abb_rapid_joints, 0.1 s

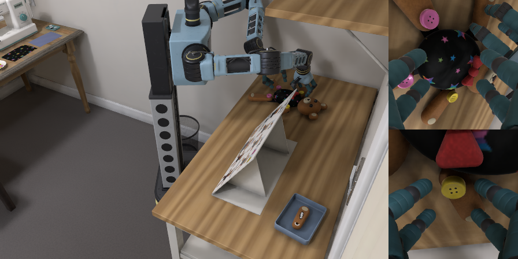R joints 95 4 -117 64 -76 51 98, 578 40 37, 20 23 -95, -75 66 0, 41, tips 19 -28 131, 19 29 131, -19 28 131, -19 -28 131. L joints 105 25 -115 125 -127 72 104, 447 33 96, 58 -6 -81, 81 -10 58, 53, tips 19 35 131, 19 -35 131, -19 -34 131, -19 34 131. Torso joints 651. Base. Camera 163 -1412 1032, -7 76 -65, 100 5 -5
T_ROB_R: MoveAbsJ [95.0,4.3,-116.9,64.0,-75.7,50.9,97.7], vmax, fine, tool0;
T_ROB_R: g_MoveTo 41.1;
T_ROB_R: Set_thumb [18.9,-28.3,130.8];
T_ROB_R: Set_index [18.6,29.0,131.0];
T_ROB_R: Set_middle [-18.6,27.7,131.1];
T_ROB_R: Set_ring [-18.6,-28.0,130.9];
T_ROB_L: MoveAbsJ [105.0,24.9,-115.1,125.4,-127.2,72.3,104.0], vmax, fine, tool0;
T_ROB_L: g_MoveTo 53.2;
T_ROB_L: Set_thumb [18.5,34.6,131.4];
T_ROB_L: Set_index [18.6,-34.7,131.0];
T_ROB_L: Set_middle [-18.6,-34.4,131.0];
T_ROB_L: Set_ring [-18.6,34.4,131.4];
Set_torso [650.9];
Set_base [0.0,0.0,0.0];

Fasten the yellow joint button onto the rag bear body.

T_ROB_R: MoveAbsJ [97.4,5.2,-115.8,65.6,-74.8,52.7,98.0], vmax, fine, tool0;
T_ROB_R: g_MoveTo 40.7;
T_ROB_R: Set_thumb [19.0,-28.9,130.6];
T_ROB_R: Set_index [18.6,29.4,130.8];
T_ROB_R: Set_middle [-18.6,27.3,130.5];
T_ROB_R: Set_ring [-18.6,-28.1,130.8];
T_ROB_L: MoveAbsJ [106.2,24.8,-113.5,126.4,-125.1,73.6,103.9], vmax, fine, tool0;
T_ROB_L: g_MoveTo 53.4;
T_ROB_L: Set_index [18.6,-35.5,131.0];
T_ROB_L: Set_middle [-18.6,-35.2,131.0];
T_ROB_L: Set_ring [-18.6,34.4,131.5];
Set_base [0.0,0.1,0.0];
